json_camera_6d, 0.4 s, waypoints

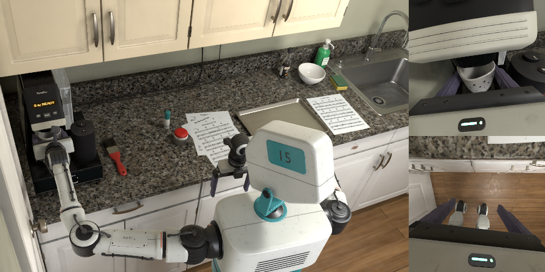R 98 214 1736, -12 71 69, 95 -12 28, 128. L -586 -4 1658, -43 -32 85, 90 -21 38, 87. Base. Camera 1402, 12 -71 -69
{"right": {"position": [0.098, 0.214, 1.736], "rotation": [-0.284, -0.690, 0.666, 0.952, -0.117, 0.284], "gripper": 0.128}, "left": {"position": [-0.586, -0.004, 1.658], "rotation": [-0.062, -0.924, -0.377, 0.901, -0.214, 0.377], "gripper": 0.087}, "base": [0.000, 0.000, 0.000]}

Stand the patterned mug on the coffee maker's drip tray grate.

{"right": {"position": [0.098, 0.214, 1.737], "rotation": [-0.284, -0.689, 0.666, 0.952, -0.117, 0.284], "gripper": 0.128}, "left": {"position": [-0.586, -0.001, 1.662], "rotation": [-0.059, -0.923, -0.381, 0.900, -0.215, 0.381], "gripper": 0.060}, "base": [0.000, 0.000, 0.000]}
